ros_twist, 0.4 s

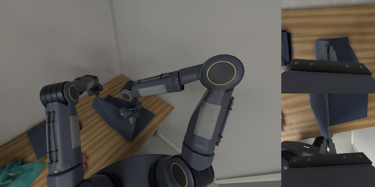R 344 -32 1049, -11 1 -99, 46 -89 -6, 6. L 690 218 941, 31 15 -94, 44 -90 0, 6. Base. Head -12 48. Camera 51 -16 1602, 65 -14 -74, -21 -98 0

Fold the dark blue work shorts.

right_twist: {linear: {x: 0.059, y: -0.077, z: -0.064}, angular: {x: 0.09, y: 0.05, z: 0.07}}
right_gripper: {position: 0.007}
left_twist: {linear: {x: 0.019, y: -0.023, z: -0.034}, angular: {x: 0.05, y: 0.00, z: 0.03}}
left_gripper: {position: 0.006}
cmd_vel: {linear: {x: 0.000, y: 0.000}, angular: {z: 0.000}}
head: {pan: 0.00, tilt: 0.00}
